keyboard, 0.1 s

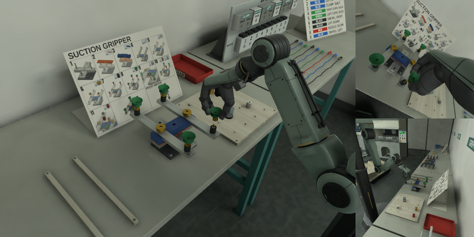R 148 510 682, 7 100 -1, -71 6 70, 24, tips 20 35 148, 31 78 150, 8 78 149, -13 50 72. Base. Camera 669, 4 62 78, 100 -6 0

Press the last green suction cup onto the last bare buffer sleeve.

> a1 f2 s1 x15
